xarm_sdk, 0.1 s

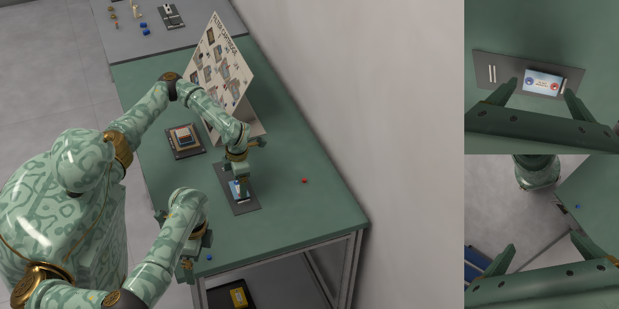R 410 -40 207, 0 0 -100, 0 100 0, 110. L 425 381 45, 0 0 -100, 45 -89 0, 94. Base. Camera 739 -895 1461, -18 69 -70, 98 21 -5
right.set_servo_cartesian([410.2, -39.8, 207.3, -180.0, -0.1, -180.0])
right.set_gripper_position(850)
left.set_servo_cartesian([425.3, 381.0, 45.4, -180.0, -0.1, 27.0])
left.set_gripper_position(725)
base.move(0.0, 0.0, 0.0)

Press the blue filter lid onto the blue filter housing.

right.set_servo_cartesian([410.3, -39.7, 207.2, -180.0, 0.0, -180.0])
left.set_servo_cartesian([424.6, 380.2, 35.1, -180.0, -0.1, 27.0])
left.set_gripper_position(661)
